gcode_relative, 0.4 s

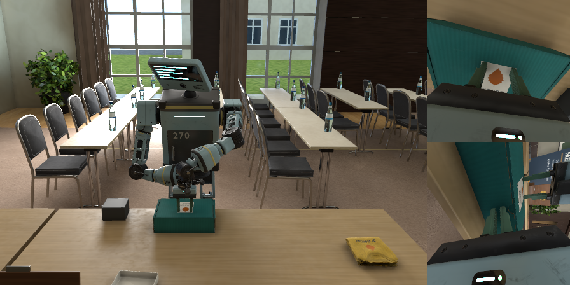R 340 -10 59, 93 0 -37, 37 1 93, 9. L 505 -10 99, 0 0 -100, -1 -100 0, 50. Base. Camera 2158 99 941, -96 2 -29, 2 100 1

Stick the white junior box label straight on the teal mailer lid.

T1 G91 G1 X0.0 Y0.0 Z0.0 A0.0 B0.0 C0.0 S9.2
T2 G91 G1 X-14.6 Y0.6 Z1.1
